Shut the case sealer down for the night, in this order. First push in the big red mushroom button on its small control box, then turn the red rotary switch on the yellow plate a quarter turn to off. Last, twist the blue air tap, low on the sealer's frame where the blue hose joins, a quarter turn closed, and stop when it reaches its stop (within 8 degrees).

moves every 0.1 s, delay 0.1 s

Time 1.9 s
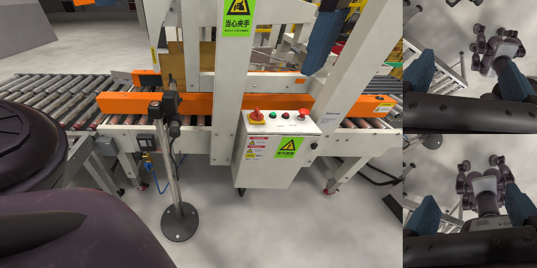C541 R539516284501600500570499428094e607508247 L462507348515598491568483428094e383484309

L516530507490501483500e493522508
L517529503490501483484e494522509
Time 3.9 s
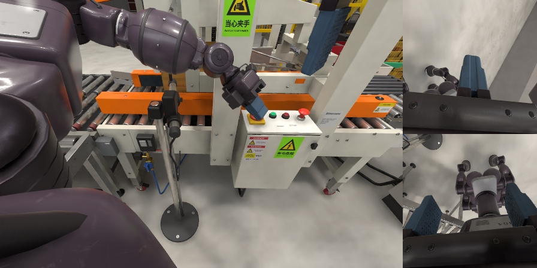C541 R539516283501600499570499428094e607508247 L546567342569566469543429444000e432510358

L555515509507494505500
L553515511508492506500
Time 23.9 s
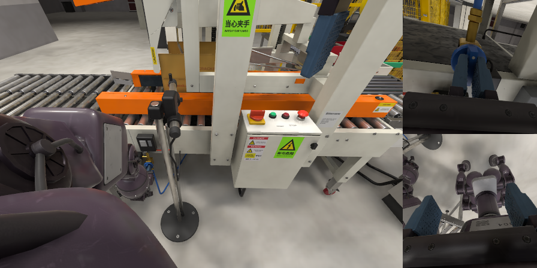C541 R539516284501600499570499428094e607508247 L420692393495523597400499495011e437597331

L497500500500498493500
L497500500500496485500
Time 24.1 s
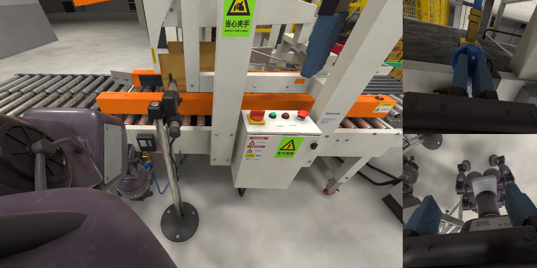C541 R539516284501600499570499428094e607508247 L420692393495523597400503495011e437597331

L497500500501494476500
L497500500501491469500
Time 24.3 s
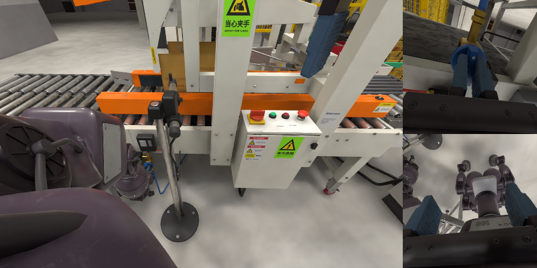C541 R539516284501600500570499428094e607508247 L420692393497524597402518492011e436597331

L497500500501489464500
L497500500501489461500
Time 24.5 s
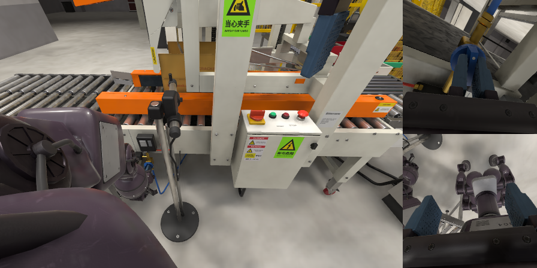C541 R539516284501600499570499428094e607508247 L420692393496524597410542487012e434597330

L497500500502489460500
L498500500501488460500e497500499
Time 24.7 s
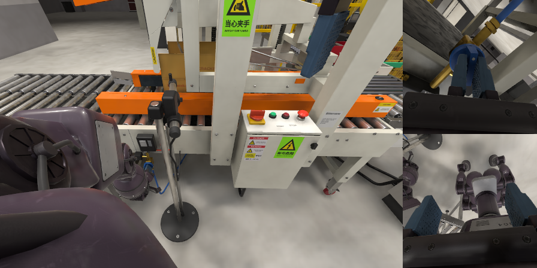C541 R539516284501600499570499428094e607508247 L420692393497523597426565482013e433597330

L498500499501488461500
L498500499501489462500
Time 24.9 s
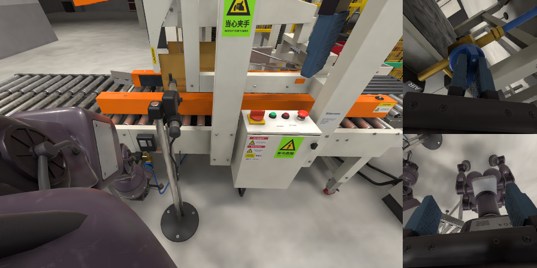C541 R540516284501600500570499428094e607508247 L420692394496523597449583478013e433597329

L497500499501491466500
L497500498500492471500
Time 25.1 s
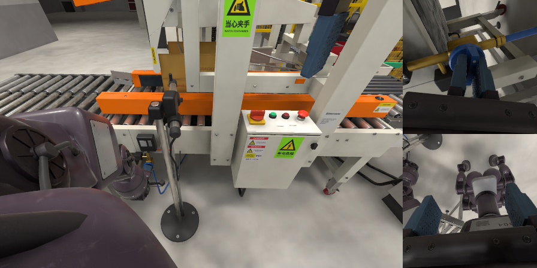C541 R540516284501600500570499428094e607508247 L420692394496523597472593477013e432598328

L498500498500493478500
L498500498500494483500
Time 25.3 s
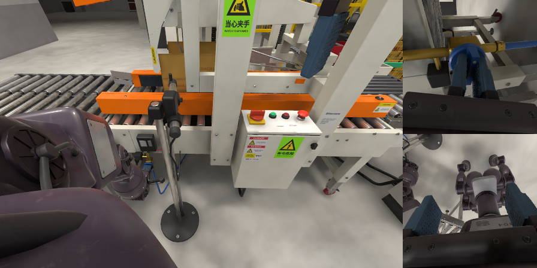C541 R540516284501600499570499428094e607508247 L420692394497523597486596477013e431598328

L498501498499496489500
L498501499499497494521
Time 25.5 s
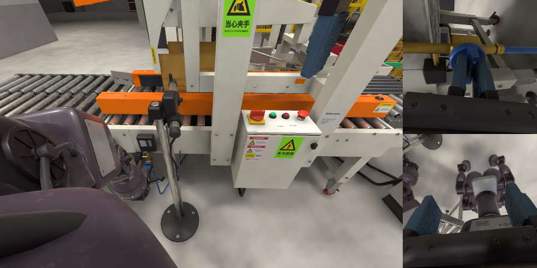C541 R540516284501600500570499428094e607508247 L420692394496522597498597478013e430598328

L498500499499498497500
hold
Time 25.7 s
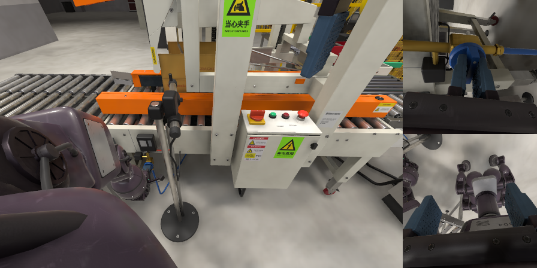C541 R540516284501600500570499428094e607508247 L420692394495522597499597478013e430598328

hold
hold
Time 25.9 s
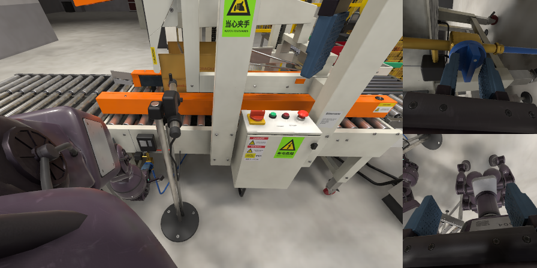C541 R540516284501600500570499428094e607508247 L419692393495523597501597477034e430597328

hold
hold
hold
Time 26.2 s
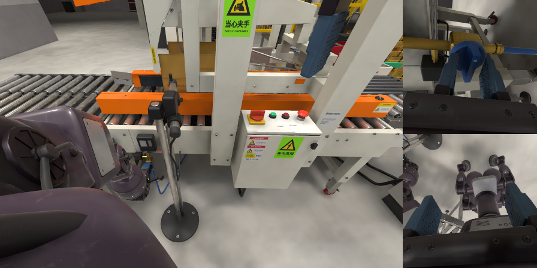C541 R540516284501600500570499428094e607508247 L419692393495523597501597477034e430597329

L500500497
L500499494500500500522
L500497488
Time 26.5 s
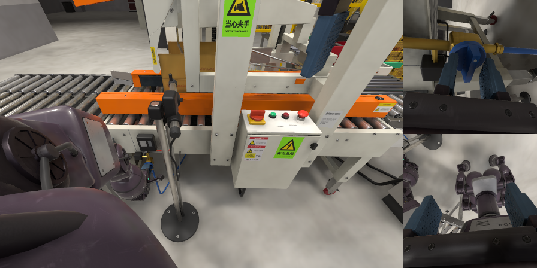C541 R540516284501600500570499428094e607508247 L419692393495523597501597477034e429597329

L500494482500500500540
L500489475500500500540e492483514
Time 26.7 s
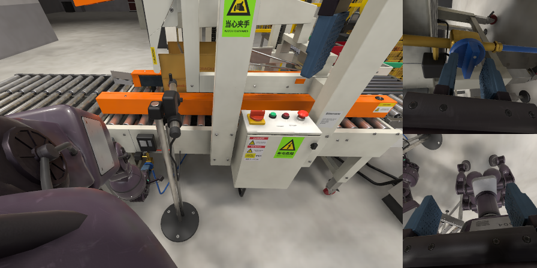C541 R540516284501600500570499428094e607508247 L419691390494523597501597477048e428594331

L500482471500500500539
L501478471
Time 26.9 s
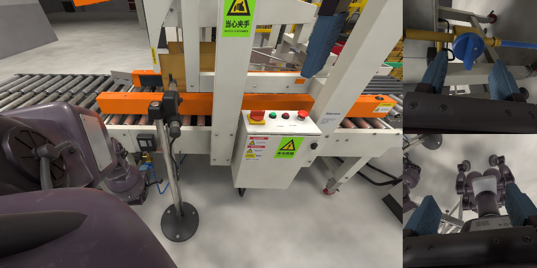C541 R540516284501600500570499428094e607508247 L420688384495523597501597477077e426590334

L500478473
L500483480
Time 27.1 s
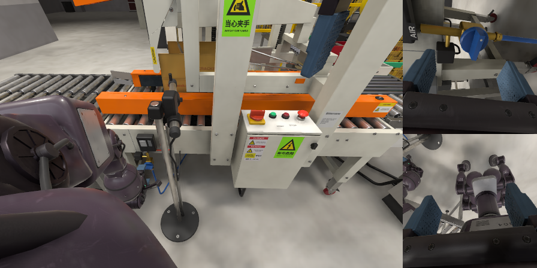C541 R539516284501600499570499428094e607508247 L420685379494524597501597476094e424587336

L499489487
L500495494
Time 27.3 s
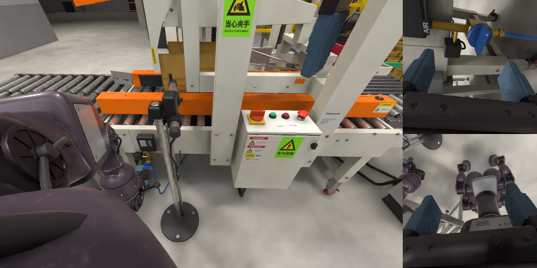C541 R539516284501600500570499428094e607508247 L420681375494524597501597476094e422583338

hold
hold
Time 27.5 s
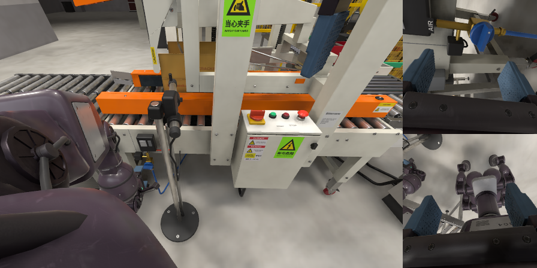C541 R539516284501600499570499428094e607508247 L420679373494524597501597476094e421582338

hold
hold
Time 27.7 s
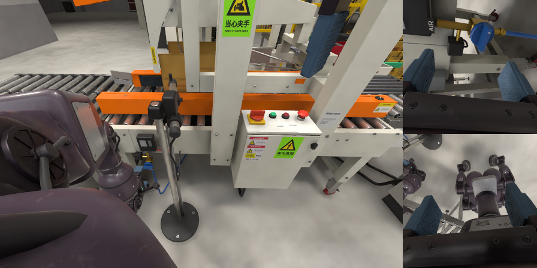C541 R539516284501600500570499428094e607508247 L420680373494523597501597477094e421582338

hold
hold
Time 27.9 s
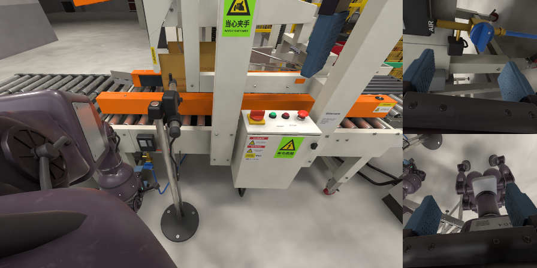C541 R539516284501600500570499428094e607508247 L420680373495523597501597477094e421582338

hold
hold
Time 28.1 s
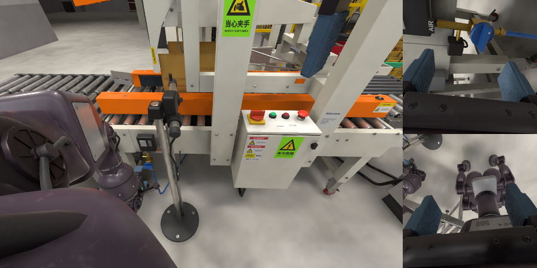C541 R539516284501600500570499428094e607508247 L420680373495523597501597477094e421582338

hold
hold
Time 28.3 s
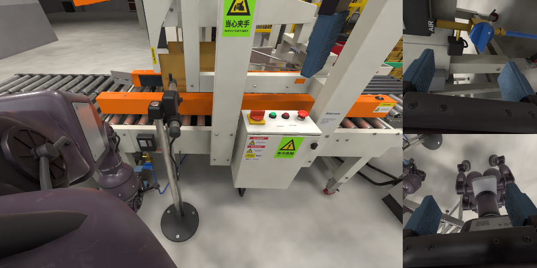C541 R539516284501600500570499428094e607508247 L420680373495523597501597477094e421582338

done
